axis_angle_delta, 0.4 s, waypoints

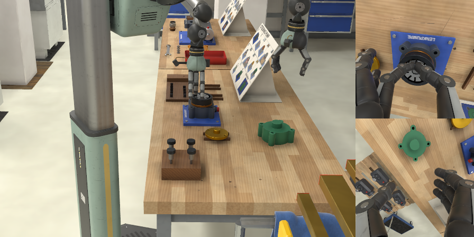R 550 -293 258, -4 0 -100, -56 83 3, 75, tips 0 -47 145, 23 45 146, 0 45 147, -23 45 147. L 329 -1 115, -8 -13 -99, 49 86 -15, 0, tips 0 8 143, 23 -78 145, 0 -5 146, -23 -78 145. Base. Camera -657 -1524 806, 47 78 -41, 86 -51 1

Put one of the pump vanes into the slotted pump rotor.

right position: 0.0 0.0 0.0; rotation: -1.00 0.01 -0.02 0.1; gripper: 7.4; thumb: 0.0 -0.1 0.0; index: 0.0 0.1 0.0; middle: 0.0 0.0 0.0; ring: 0.0 0.1 0.0
left position: 0.0 0.0 -0.2; gripper: 0.0; thumb: 0.0 -0.7 -0.3; index: 0.0 0.0 0.0; middle: 0.0 1.3 -0.8; ring: 0.0 0.0 0.0
base: 0.0 0.0 0.0
